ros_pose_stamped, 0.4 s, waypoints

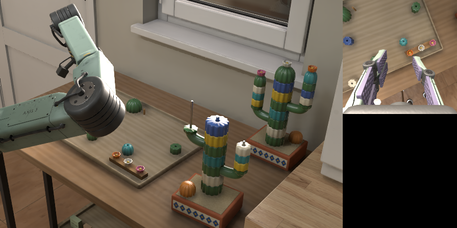R 606 -45 209, 30 -16 -94, -44 -90 1, 49. Base. Camera -208 -955 860, 67 54 -50, 64 -77 3
pose: {position: {x: 0.6060, y: -0.0452, z: 0.2095}, orientation: {x: 0.960, y: -0.221, z: 0.169, w: 0.044}}
gripper: {position: 0.0485}
base: {forward: 0.0000, left: 0.0000, turn_left: 0.000}

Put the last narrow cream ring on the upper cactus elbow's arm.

pose: {position: {x: 0.5959, y: 0.0897, z: 0.1418}, orientation: {x: 0.963, y: -0.149, z: 0.220, w: 0.036}}
